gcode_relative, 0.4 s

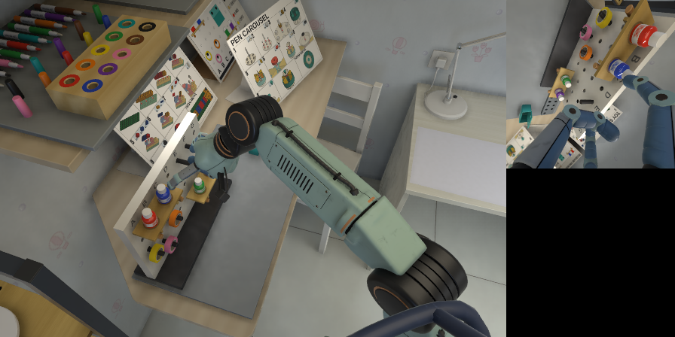R 549 -72 300, 57 13 -81, 79 18 58, 85, tips 0 28 100, 53 31 147, -54 31 147. Camera 155 264 938, 36 -51 -78, -84 -53 -4

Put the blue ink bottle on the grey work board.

G91 G1 X5.2 Y51.4 Z30.4 A-0.3 B0.1 C-0.2 S84.3
M100 (thumb) 0.0 0.2 -1.1
